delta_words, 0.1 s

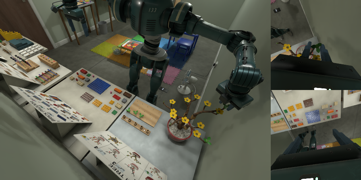R -332 325 741, 0 100 0, -83 0 56, 110. L 414 458 309, 31 94 12, 38 -1 -92, 31. Base. Camera 779, 0 76 65, 100 -1 0

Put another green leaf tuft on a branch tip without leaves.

L down 2 near 1 tipaway 0 close 5 B500500500
